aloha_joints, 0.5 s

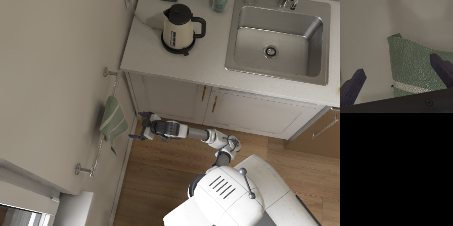R joints 71 54 -70 140 -121 77 -162, 693 59 898, 66 48 -58, -58 81 0, 110. Torso joints 527. Camera 158 211 2470, 30 -19 -94, -56 -83 -1
[1.238, 0.947, -1.217, 2.450, -2.104, 1.352, -2.820, 1.00, 0.527]

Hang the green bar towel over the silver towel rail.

[1.372, 0.989, -1.149, 2.399, -1.915, 1.437, -2.942, 1.00, 0.526]
